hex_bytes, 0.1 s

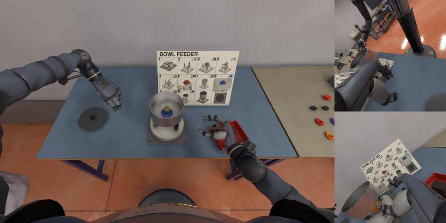R 153 509 289, -83 31 47, 49 0 87, 46, tips 15 16 124, 24 77 125, 6 77 125, -10 40 66, -21 39 59. L -260 528 407, 0 100 -1, -81 1 59, 42, tips 15 -18 124, 24 -75 126, 6 -75 126, -10 -40 66, -21 -39 60. Base. Head 0 55. Camera 679, 0 82 57, 100 0 0

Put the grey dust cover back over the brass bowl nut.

80080080080080080084980080080080080080080080080080080080080080080085D8C78767DF7F872290A800800800800800800800800800800800800800800800800800800800800
